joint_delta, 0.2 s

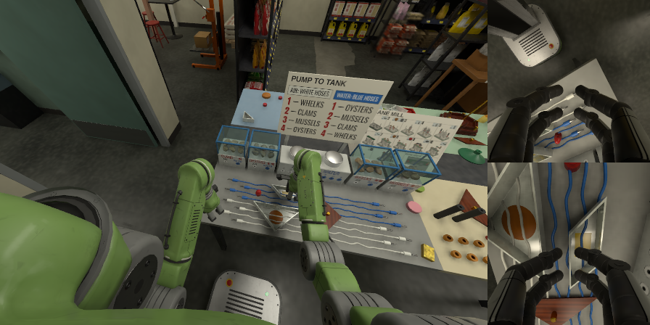R joints -11 10 23 75 129 137 136, 533 -103 925, -1 0 -100, 100 6 -1, 16, tips 18 -16 146, 18 16 147, -18 16 147, -18 -16 147. L joints 1 -53 72 100 106 164 -15, 333 211 1022, 0 0 -100, 51 86 0, 16, tips 18 16 147, 18 -16 146, -18 -16 146, -18 16 146. Torso joints 824. Base. Camera 119 32 1663, 58 14 -80, 24 -97 1

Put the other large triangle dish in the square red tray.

R498504495499504491515500i500500500m500500500r500500500 L500500500500500500500501t500500499i500500500m500499500r500501500 B500500500
